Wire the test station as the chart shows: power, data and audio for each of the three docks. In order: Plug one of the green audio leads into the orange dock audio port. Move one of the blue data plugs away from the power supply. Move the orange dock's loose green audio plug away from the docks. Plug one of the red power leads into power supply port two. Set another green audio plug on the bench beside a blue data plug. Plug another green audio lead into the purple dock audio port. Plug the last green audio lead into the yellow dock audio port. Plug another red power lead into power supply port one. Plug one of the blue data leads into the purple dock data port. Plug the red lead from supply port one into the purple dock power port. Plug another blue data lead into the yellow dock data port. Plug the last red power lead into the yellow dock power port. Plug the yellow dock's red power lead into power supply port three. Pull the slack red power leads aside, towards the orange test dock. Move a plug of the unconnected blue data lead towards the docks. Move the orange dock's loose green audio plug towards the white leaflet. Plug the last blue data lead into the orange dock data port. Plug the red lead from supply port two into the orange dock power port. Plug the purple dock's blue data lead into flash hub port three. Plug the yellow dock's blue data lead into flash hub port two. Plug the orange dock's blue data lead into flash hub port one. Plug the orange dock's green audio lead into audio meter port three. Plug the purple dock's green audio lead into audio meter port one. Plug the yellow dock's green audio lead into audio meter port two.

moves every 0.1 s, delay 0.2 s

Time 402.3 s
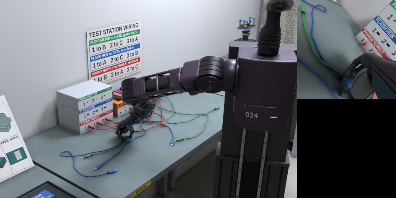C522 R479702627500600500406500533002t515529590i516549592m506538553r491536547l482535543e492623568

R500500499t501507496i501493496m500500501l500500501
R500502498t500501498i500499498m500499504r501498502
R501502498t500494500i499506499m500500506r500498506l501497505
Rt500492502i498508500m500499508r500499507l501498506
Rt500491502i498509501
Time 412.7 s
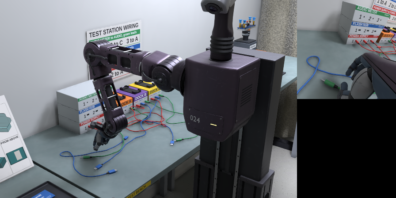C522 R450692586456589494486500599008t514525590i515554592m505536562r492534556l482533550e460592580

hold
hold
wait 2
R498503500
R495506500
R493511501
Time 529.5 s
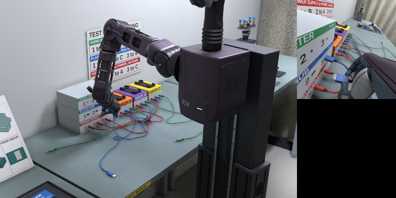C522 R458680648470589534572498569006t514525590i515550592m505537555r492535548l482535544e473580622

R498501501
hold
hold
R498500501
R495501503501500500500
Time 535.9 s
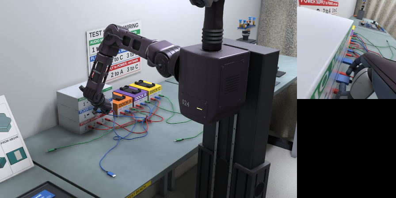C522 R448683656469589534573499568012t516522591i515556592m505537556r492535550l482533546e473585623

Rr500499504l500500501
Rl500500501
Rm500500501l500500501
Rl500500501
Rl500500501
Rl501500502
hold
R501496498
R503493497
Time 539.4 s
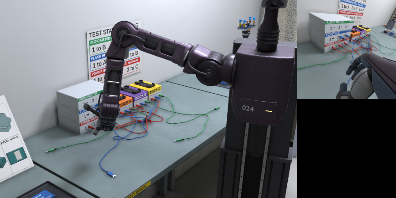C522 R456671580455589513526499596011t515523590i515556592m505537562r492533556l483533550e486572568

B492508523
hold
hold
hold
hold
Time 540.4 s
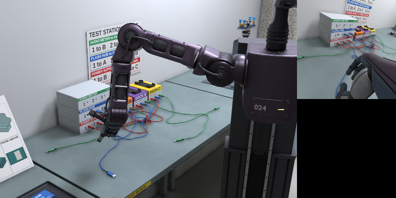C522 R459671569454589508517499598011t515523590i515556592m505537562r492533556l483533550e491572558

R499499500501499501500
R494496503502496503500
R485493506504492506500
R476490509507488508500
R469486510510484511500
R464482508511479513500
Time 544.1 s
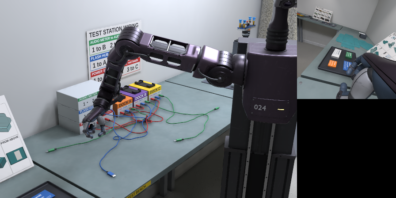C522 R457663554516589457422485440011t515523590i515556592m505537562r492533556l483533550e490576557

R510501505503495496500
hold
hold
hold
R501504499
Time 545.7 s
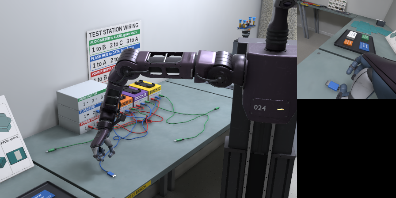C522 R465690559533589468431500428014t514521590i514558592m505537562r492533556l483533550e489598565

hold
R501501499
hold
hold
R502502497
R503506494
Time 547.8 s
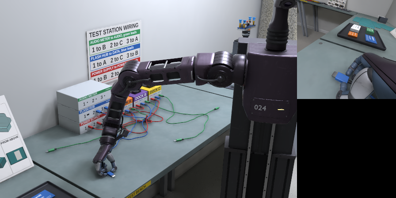C522 R467703556532589468430500428009t515524590i515553591m505537562r492533556l483533550e491608567

Ri500498499r500500499
R501500499t500503498i501496498m500500497r500500498l500500498
Rr500500497
Rt500505498i501495498
Rt500502500i500496499m500500497r500500498l500500498
Rt500501500i500498500r500500498
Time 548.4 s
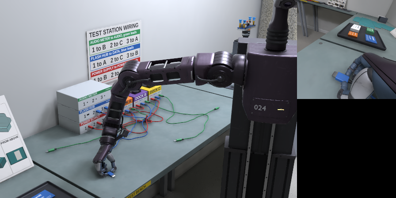C522 R467703556533589468430500428006t515526590i515551591m505537560r492533553l482533548e491608567

Rm500500497l500500498
Rm500500499r500501499l500501499
hold
R501499499t500502499i501497499r499501499
R501497499t500503499i501496498l500500499
R501492499t500504499m500500499r500501499
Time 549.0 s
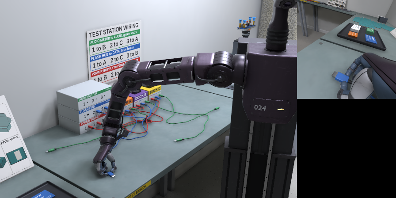C522 R467703556533589468430500428006t515525590i515550592m505537556r492534551l482534546e491607567

R501484499r500501499l500500499
R502477499r500501499
R501471499m500500499
R501472499i500495498r500500499
R501478499t501505498i501494498m500500499l500501499
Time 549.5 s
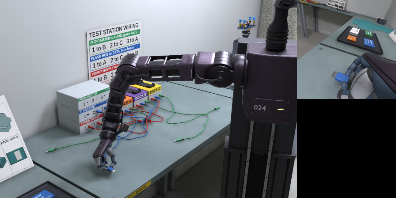C522 R467696555532589468430500429005t515526590i516550591m506537556r492535550l482534545e490602565

R501487499t501506497i501494497m500501498r500501498
R501494499t501504498i501496498
Rt500504499m500500499r500500499
Rm500500501
Rr500499501
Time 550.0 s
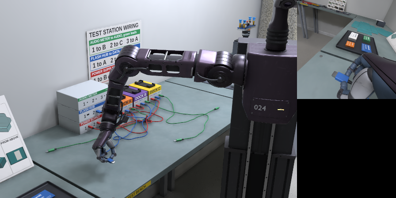C522 R467688555532589468430500428006t515525590i515550592m506538553r492536548l482535544e489593563

R501500500500501500500
R500499500500503500500
R501499501500506500500
R501499503500511500500
R501499504500515500500
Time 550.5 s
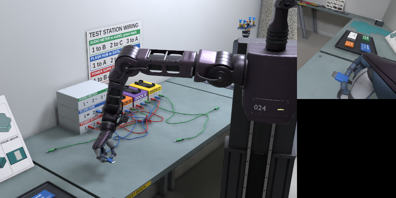C522 R467688556532589467428500430006t515525590i515550592m506538554r492535549l482535544e489593563

R501498505500517500500
R501498505500519500500
R501498505501520500500
R501498505501519501500
R501499504500519501500
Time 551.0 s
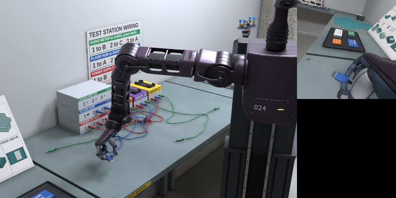C522 R467688558521589459411500454006t515525590i515550592m506538554r492535549l482535544e489591562

R501499504500520500500
R501499505500520500500
R501498505500519500500
R501498504500519500500
R501498504501519500500
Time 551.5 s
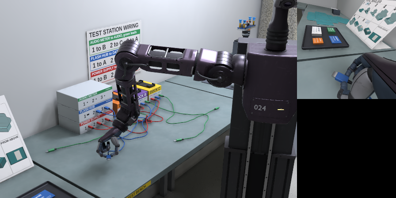C522 R467687561506589455401500487006t515525590i515550592m506538554r492535549l482535544e489589562

R502499504501520500500
R501499504500519500500
R501498504500519500500
R501498504500519500500
R501498504501520501500
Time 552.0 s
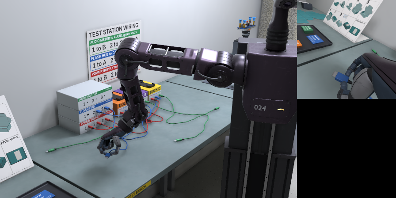C522 R466687564490589456402500522006t515525590i515550592m506538554r492535549l482535544e489586561

R501499504501520501500
R501499503500519500500
R501499503500519500500
R500498504500519500500
R500498504501520500500
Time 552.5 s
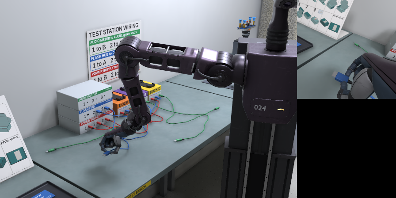C522 R466686566475589462416500554006t515525590i515550592m506538554r492535549l482535544e489585560

R501498503501519500500
R501498503500519500500
R500498504500520500500
R500499504501520500500
R501499503501519500500
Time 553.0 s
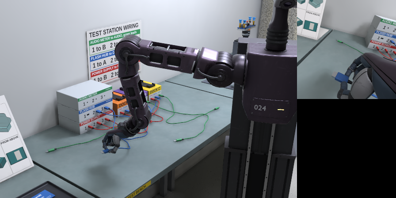C522 R465685569464589473439499579006t515525590i515550592m506538554r492535549l482535544e489583560

R501498503500519500500
R500498503500520500500
R500498504500520500500
R500498504500519500500
R499498503501519500500
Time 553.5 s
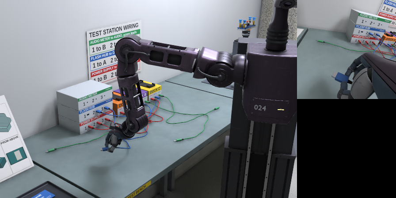C522 R465685571457589487471499596006t515525590i515550592m506538554r492535549l482535544e489582559

R500499503501519500500
R500499503500520500500
R500498504500520500500e500503503
R500498504500519500500e500503503
R500499504500519500500e500504503
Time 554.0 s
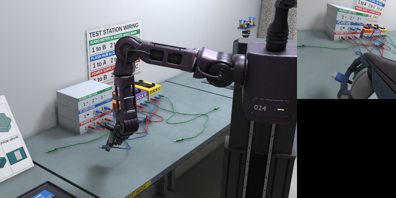C522 R464684574456590503505499600006t515525590i515550592m506538554r492535549l482535544e489582559

R500499503501520500500
R499498503501520499500t501504498l501499501
R499498504500519499500
R499498504500518500500
R500498503500517500500
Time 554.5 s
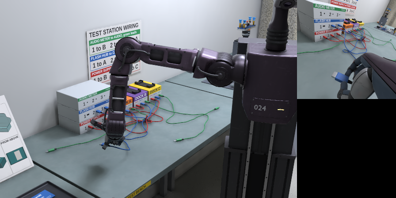C522 R464684577460590519539498592006t515525590i515550592m506538554r492535549l482534544e489583560

R500499502500513500500
R500499501500509500500
hold
R501499500
hold
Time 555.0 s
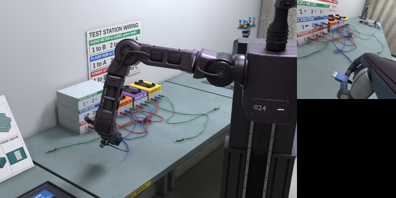C522 R463683579465590527560499580006t515526590i515550592m506538554r492535549l482534544e489585560

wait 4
R501500500
hold
hold
hold
B502498496
B506491485
B512482470
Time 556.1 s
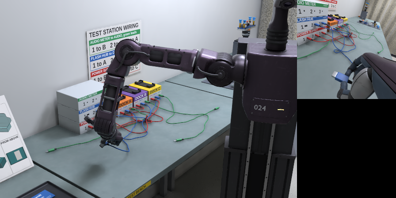C522 R463684579465590527560499580006t515526590i515550592m506538554r492535549l482534544e489585560

B518473455
B523466444
B526460435
B527458430
B527458430
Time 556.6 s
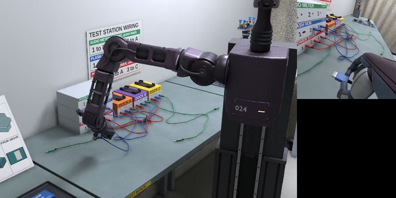C522 R454684596470590532571499570006t515526590i515550592m506538554r492535549l482534544e478586571

B526460435
B523465443
B518472453
B513481467
B507490482
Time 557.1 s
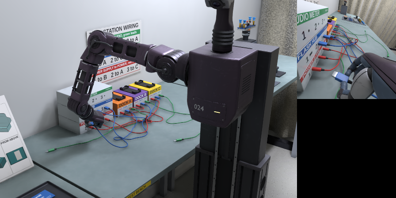C522 R444684625479590538586498551006t515525590i515550592m506538554r492535549l482534544e462585596

R503498499
hold
hold
hold
hold
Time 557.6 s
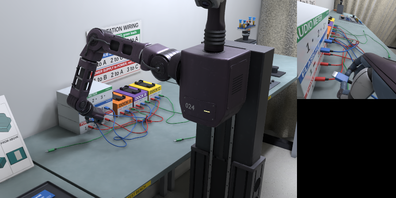C522 R445683631480590539588499547006t515525590i515550592m506538554r492535549l482534544e460585603

hold
hold
hold
R502498500500498500500
R504498500500496500500
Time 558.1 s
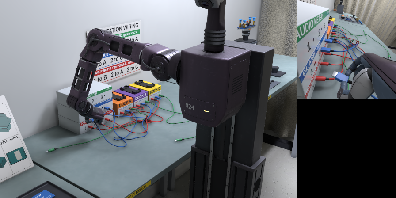C522 R444684631480590539588499547006t515525590i515550592m506538554r492535549l482534544e460585603

R506496501500492500500
R509494502500489500500
R511491503501485500500
R513490504501483500500
R512491505500482500500
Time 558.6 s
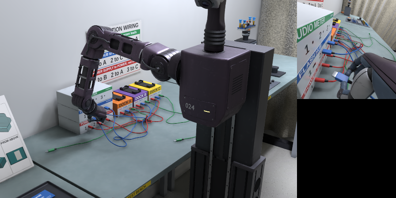C522 R447682632476590537581499558006t515525590i515550592m506538554r492535549l482534544e460582603

R509494506500484500500
R504498508500487500500t501504499
R498502510500491500500
R493505510500495500500
R491507509500498500500
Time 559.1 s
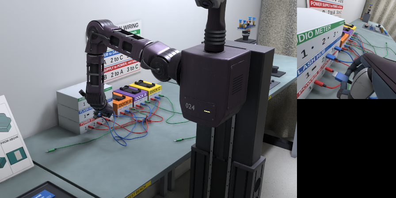C522 R451679635467590530564498577006t515525590i515550592m506538554r492535549l482534544e460576601

R491506507
R494504504
hold
hold
R500499499
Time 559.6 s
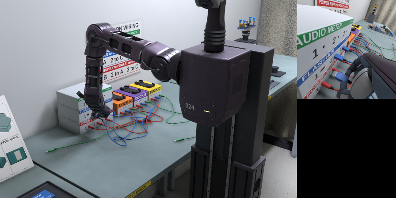C522 R446682639466590528560498580006t516525590i515550592m506538554r492535549l482534544e460579602

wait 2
R499500501500499500500
R496501503
R493501505501498499500
R492501506501498498500
R492501506
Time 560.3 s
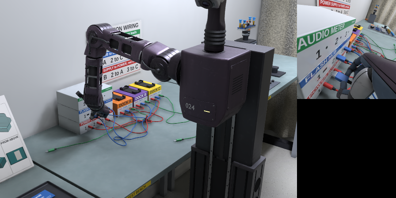C522 R445682640465590527559498581006t516525590i515550592m506538554r492535549l482534544e460580602

R493500505
R495500503
R496499503
R497499502
R497499502i500495498
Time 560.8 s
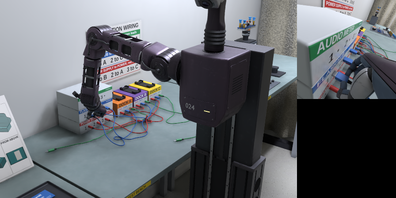C522 R441683643467590527558497581006t516525590i515550592m506538554r492535549l482534544e459582602

Rt501505498r500501499l500501499
Rt501506498i501494497m500500499
Rt501507498i501493497
Rt501508497i501492496r500500499l500500499
Ri502491496m500500499
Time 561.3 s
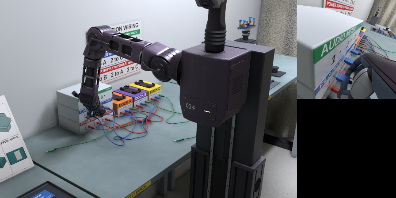C522 R441683644467590527558497581006t515526590i515550592m506538554r492536548l482535544e459582602

R498499500t502515493i503486491m500499500
R497499500500501500500t503522487i505480485
R496499501500502500500t504524485i505478483
R494499501499503500500m500501500
R493499502499504501500m500501499
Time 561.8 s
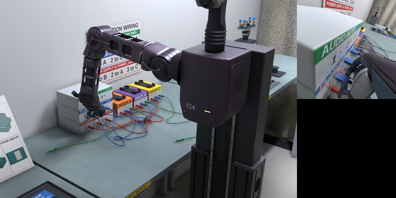C522 R441683644467590528558497581005t515526590i515550592m506537553r492536547l482535543e459582602

R492499502499504501500t504524485
R491499503500503501500
R491498503500503501500
hold
R494499502
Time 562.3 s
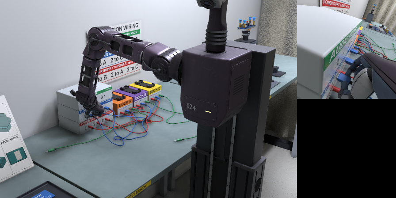C522 R439683644468590528564498577005t514526591i515550592m506538553r492536547l482535543e460583602

hold
hold
hold
hold
R495499501498500502500
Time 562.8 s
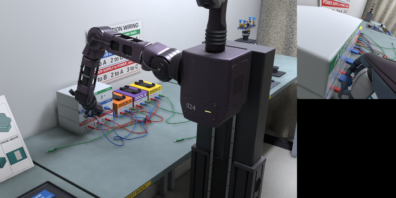C522 R438682645468590529565499576005t514526591i515550592m506538553r492536547l482535543e460583602

R494499502497500503500
R494499503
hold
R494500503503500498500
R495500503506500496500
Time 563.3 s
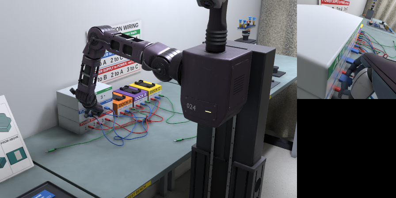C522 R438682645466590526565502576005t514526591i515550592m506538553r492536547l482535543e460582602

R496500502505499496500
hold
R496499502499500501500
R495499501498500503500
R495499501498500502500
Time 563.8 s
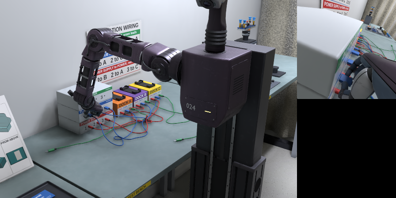C522 R438683646470590531565496576005t513526591i515550592m506538553r492536547l482535543e459584603

hold
hold
R498499500t506522486i505478484
R500499499t505518490i504481488
R502500499t505516492i503484490
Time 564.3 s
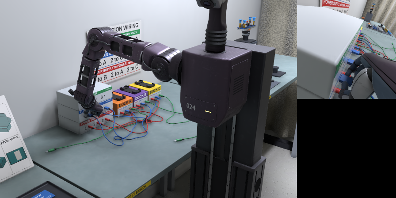C522 R438683646468591529565499576005t513527591i515551592m506538553r492536547l482535543e459583603

R504500498t505514493i503486491
Rt504513494i502487492
Rt504512494i502488493
Rt503511495i502489494
Rt501507497i500492496
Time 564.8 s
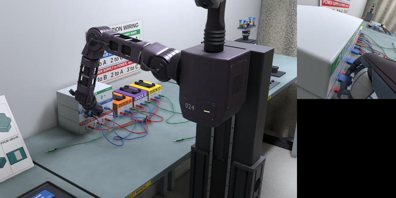C522 R438683645468590529565499576005t516526591i516550592m506538553r492536547l482535543e459583602

R501499499t500505498i499495497
Rt501506497
R502499498
Rt501505498i501496498
R503499498m500500501l500500501
R503499497t501506498i501495498
Rt500507497i501494497
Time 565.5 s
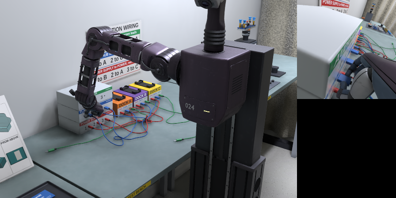C522 R439683645468590529565499576006t516525591i515549592m506538553r492536547l482535543e459582602

Rt500508497i501493496l500500499
Rt500509496m500500499
Rt500510496i502492495
R501499499
hold
Ri501491495
hold
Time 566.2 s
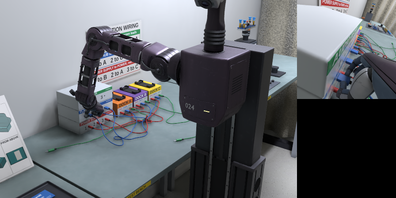C522 R439683645468590529565499576006t517525591i516549592m506538553r492536547l481535543e459582602

hold
R501499498t500505498i500495498
R502499498t501500500i501500500
Rt500498500i500502500
Rt499495500i500504499
Rt499496500i500504500
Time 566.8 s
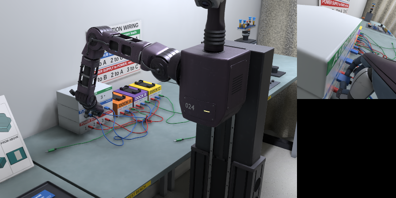C522 R439683645468590528565499576007t517525591i516550592m506538553r492536547l481535543e459582602

Ri500504500
Rt499501500i499503500m500499504r500499504l500500501
Rm500498506r500499503l501499504
Rt499502499m500499507r500498504l501499503
Ri499500500m500500505r500499504l501499505
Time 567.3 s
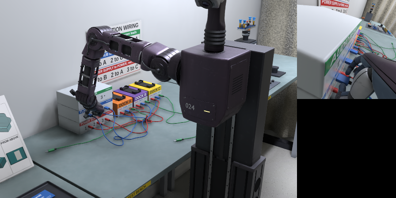C522 R439683645468590529565499576013t516521591i516556592m506537555r492535549l481535543e460582602

Rm500500504l500500503
Rr500501503
Rr500500502l500500501
Rl500500501
hold
Rl500499501
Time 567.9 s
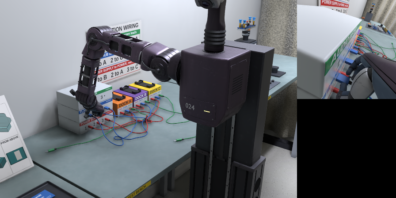C522 R439683645468590529565499576011t515522590i515556592m506536562r492534555l482534549e459582602

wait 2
R501497498
R503493497
R507487494
R511482491
R514480488
R516480487
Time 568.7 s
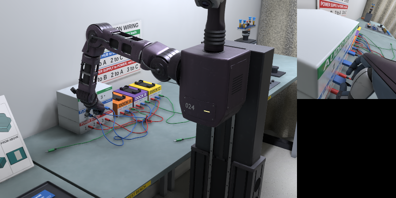C522 R441679644468590529565499576011t515522590i515556592m506536562r492534555l482533550e460579602

R513485489500500500500
R509490492
R505495495
hold
hold
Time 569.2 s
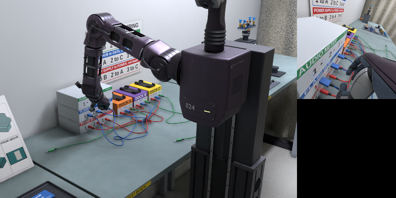C522 R447672639468590529565499576011t515522590i515556592m506536562r492534555l482533550e461570599

hold
hold
B502501500
hold
hold
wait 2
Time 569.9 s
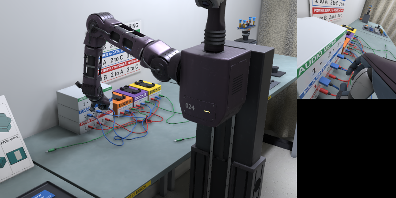C522 R447671638468590528565499576011t515522590i515556592m506536562r492534555l482533550e461569598

R499500498500498500500i500499500
R497501495500496500500
R493502491500492500500t499503499i500497499
R490503489500489500500t499501500i500499500
R486505486500485501500t500503499i501497499
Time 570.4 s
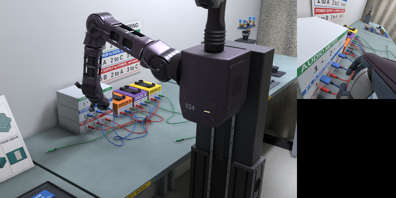C522 R446672637467590527563499578011t515522590i515555592m506536562r492534555l482533550e461569598

R484506484500482501500t500500501i500501500
R483506483500481501500i500501500
R482506483500480501500
R482507483500480501500
R482507482500480501500
